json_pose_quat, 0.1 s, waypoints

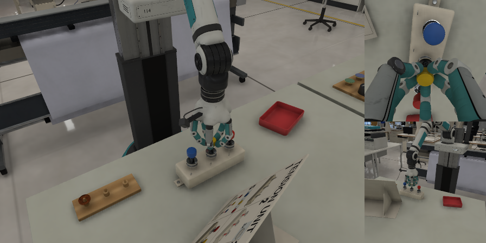R 681 -68 110, 0 0 -100, -78 62 0, 22, tips 0 -19 146, 18 -6 146, 12 15 146, -11 16 145, -18 -6 146. Camera 1174 -367 628, -73 31 -61, 43 90 -5
{"arm": {"position": [0.681, -0.068, 0.110], "rotation": [0.001, -0.436, 0.900, 0.001], "gripper": 0.022, "thumb": [0.000, -0.019, 0.146], "index": [0.018, -0.006, 0.146], "middle": [0.012, 0.015, 0.146], "ring": [-0.011, 0.016, 0.145], "little": [-0.018, -0.006, 0.146]}}

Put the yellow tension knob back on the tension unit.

{"arm": {"rotation": [0.000, -0.302, 0.953, 0.000], "gripper": 0.007, "thumb": [0.000, -0.009, 0.141], "index": [0.006, -0.001, 0.139], "middle": [0.003, 0.002, 0.138], "ring": [-0.004, 0.005, 0.139], "little": [-0.005, -0.003, 0.138]}}
